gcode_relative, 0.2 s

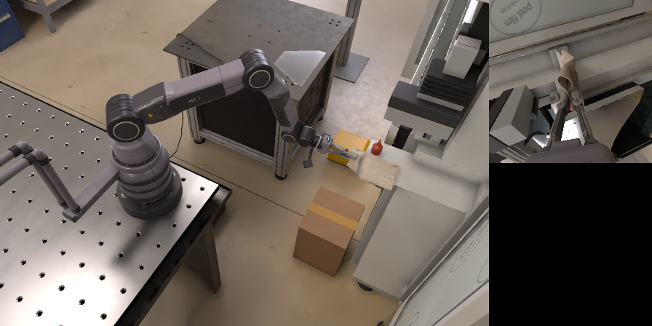R 531 357 122, 96 16 -24, -24 -4 -97, 2. Camera 631 -466 1043, -32 54 -78, 87 49 -1

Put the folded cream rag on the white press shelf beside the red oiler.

G91 G1 X2.4 Y1.5 Z-1.3 A-0.1 B2.9 C-5.0 S0.2
